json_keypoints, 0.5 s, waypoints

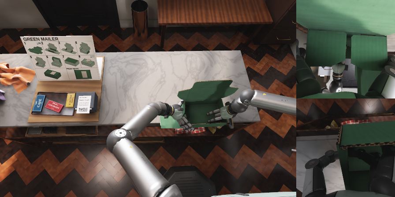R 521 -146 864, 5 1 -100, -1 100 1, 4, tips 0 -11 128, 23 80 144, 0 10 129, -23 78 145. L 539 63 892, 1 -82 -57, 100 2 -1, 126, tips 0 101 127, 23 -100 130, 0 -95 133, -23 -102 130. Base. Camera 200 338 1940, 40 -2 -92, -4 -100 1
{"right": {"points": [515.9, -147.0, 984.3, 521.6, -157.8, 864.3, 521.3, -133.9, 864.5], "thumb": [0.0, -11.3, 128.2], "index": [23.0, 79.8, 143.7], "middle": [0.0, 10.4, 129.1], "ring": [-23.0, 77.9, 144.8]}, "left": {"points": [537.7, 161.6, 961.4, 612.4, 64.9, 892.0, 466.3, 61.9, 892.8], "thumb": [0.0, 100.7, 126.8], "index": [23.0, -100.2, 130.4], "middle": [0.0, -95.2, 133.3], "ring": [-23.0, -101.8, 129.8]}, "base": [0.0, 0.0, 0.000]}

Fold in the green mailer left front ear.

{"right": {"points": [516.7, -140.1, 985.4, 523.4, -158.3, 866.1, 523.2, -130.0, 865.1], "thumb": [0.0, -14.2, 127.5], "index": [23.0, 79.4, 144.1], "middle": [0.0, 13.8, 129.2], "ring": [-23.0, 78.0, 144.7]}, "left": {"points": [536.5, 159.2, 957.4, 611.2, 62.1, 888.6, 465.1, 59.9, 888.4], "thumb": [0.0, 97.1, 129.7], "index": [23.0, -99.7, 130.4], "middle": [0.0, -95.9, 133.6], "ring": [-23.0, -101.0, 129.6]}}
